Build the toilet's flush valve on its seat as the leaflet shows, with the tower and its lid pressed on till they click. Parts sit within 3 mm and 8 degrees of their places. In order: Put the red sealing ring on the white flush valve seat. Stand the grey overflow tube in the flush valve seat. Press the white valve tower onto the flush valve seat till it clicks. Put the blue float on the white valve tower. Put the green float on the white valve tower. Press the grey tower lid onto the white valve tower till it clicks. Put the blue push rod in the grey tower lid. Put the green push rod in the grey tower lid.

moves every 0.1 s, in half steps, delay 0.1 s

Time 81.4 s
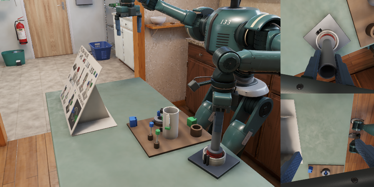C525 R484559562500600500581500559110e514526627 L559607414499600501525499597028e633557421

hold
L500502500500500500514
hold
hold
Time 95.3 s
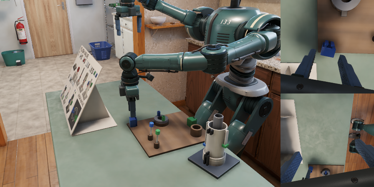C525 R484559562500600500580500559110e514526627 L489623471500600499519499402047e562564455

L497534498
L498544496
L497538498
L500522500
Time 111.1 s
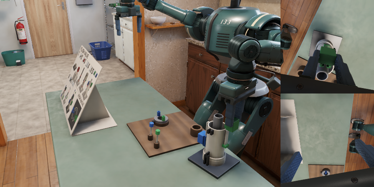C525 R484559562500600500581500559110e514526627 L566596405500600501423500436031e638555421

L500500500
hold
L500508500
L500516500
L502520501
L502518501
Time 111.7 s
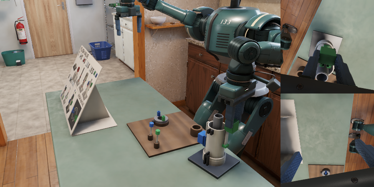C525 R484559562500600500580500559110e514526627 L566598405500600500423500436031e638555421

L500512500
hold
hold
hold
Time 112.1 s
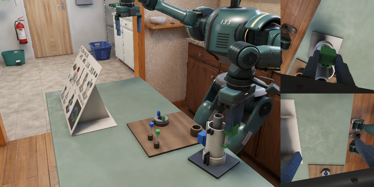C525 R484559562500600500580500559110e514526627 L566601405500600500423500436031e639556421

L500516500
L502534501
L502544501
L502544501
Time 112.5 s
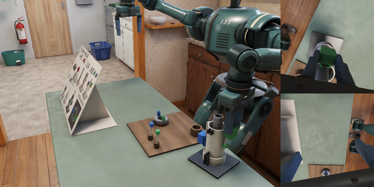C525 R484559562500600500580500559110e514526627 L566604405499600500423500436031e639556421

L502536501
L502526501
L502514501
hold
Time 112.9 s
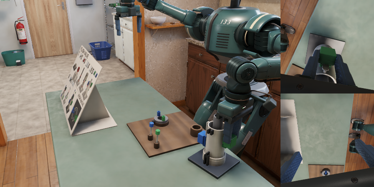C525 R484559562500600500581500559110e514526627 L566611405499600500424499436031e640557422

hold
L502506501501502498514
L502506501501500498513
hold
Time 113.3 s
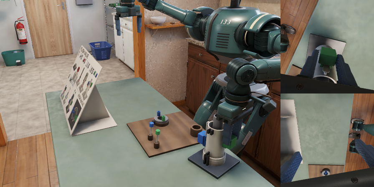C525 R484559562500600500580500559110e514526627 L567612405499600500423500436041e640557422

hold
L497494501
Re500502500 L498478499e498490499
L498458499
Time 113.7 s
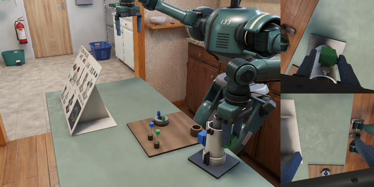C525 R484559562500600500581500559110e514526627 L566612405500600501424500436044e639557422

L498430503
L493414510500502500530
L484414523500504500500
L475432536500510500500
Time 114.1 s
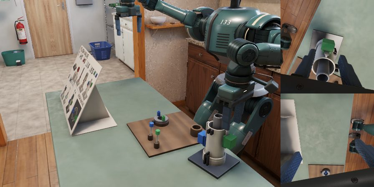C525 R484559562500600500581500559110e514526627 L565597406499600500423500436052e638555421

L463460554500530500500
L452490569500552500500
L443518582500570500500
L439538592500578500500e442502499
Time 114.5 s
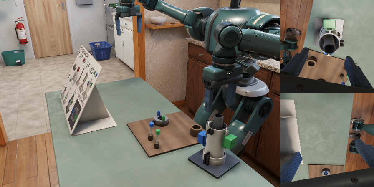C525 R484559562500600500580500559110e514526627 L557590418499600500409500459074e631553421

L439546592500580500500e438502501
L440546590502582501500
L441546586502582501500
L442546584502582501500
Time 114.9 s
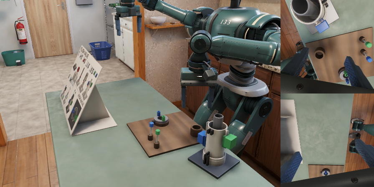C525 R484559562500600500581500559110e514526627 L544599437500600500401500516074e618554421

L442546588502582501500
L440546590502580501500
L438548593502570501500
L438550593501560503500e415518536
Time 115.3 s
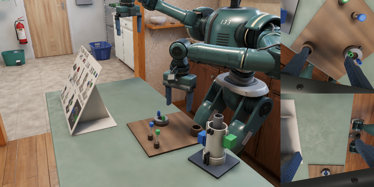C525 R484559562500600500580500559110e514526627 L532609455500600501427500568074e602558424

L441550586501552503500e420514539
L450548573501546503500e432518538
L466540549502536501500
L481530531502524501500
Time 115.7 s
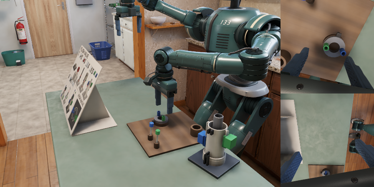C525 R484559562500600500581500559110e514527627 L520619472500600501456499590074e585562432

L492518512
hold
hold
L500498500500500500500
L500502500
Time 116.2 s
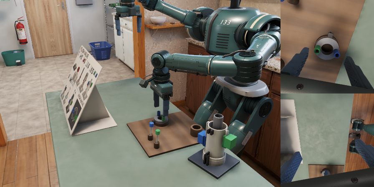C525 R484559562500600500580500559110e514527627 L518622474500600501462499593074e582564434

L500520500
L500540500
L500550500
L500546500
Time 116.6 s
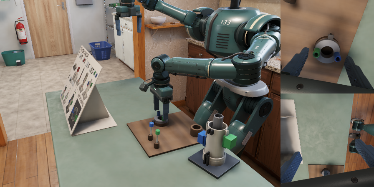C525 R484559562500600500580500559110e514527627 L518628474500600501462499593074e582566435

L502528501
hold
hold
L500498500500498500460
L498500499500498500460
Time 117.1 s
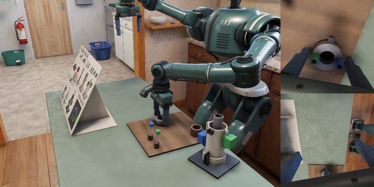C525 R484559562500600500581500559110e514527627 L519633474500600501463499593074e582569435

L498500499500500500460
L500500500500502500460
L500500500500500500460
L500500500500500500490
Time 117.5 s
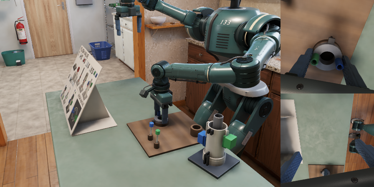C525 R484559562500600500581500559110e514527627 L518633474500600501462499593059e582569435

L500496500500500500490
L500482500500500500490
L500466500
L500458500
L500462500
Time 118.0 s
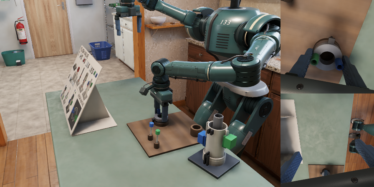C525 R484559562500600500581500559110e514527627 L518629474500600501462499593058e582567435

L500474500
hold
hold
hold
